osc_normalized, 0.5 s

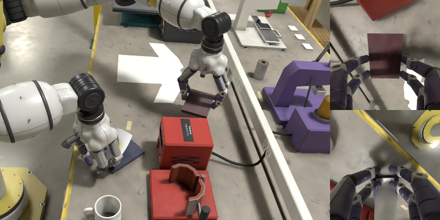R 762 87 915, 3 13 -99, -98 21 0, 23, tips 30 -24 235, 29 24 235, -29 25 235, -29 -25 235. L 904 579 996, 1 1 -100, -97 -24 -1, 104, tips 30 65 235, 29 -64 234, -29 -64 235, -29 65 235. Camera 1296 -502 1842, -35 68 -64, 83 54 12

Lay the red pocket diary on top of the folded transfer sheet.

[0.000, -0.001, 0.000, 0.000, 0.000, 0.000, 0.78, 0.000, 0.000, 0.000, 0.000, 0.000, 0.000, 0.000, 0.000, 0.000, 0.000, 0.000, 0.000, -0.435, -0.221, 0.160, 0.005, -0.003, -0.162, 0.12, 0.000, 0.000, 0.000, 0.000, 0.000, 0.000, 0.000, 0.000, 0.000, 0.000, 0.000, 0.000]
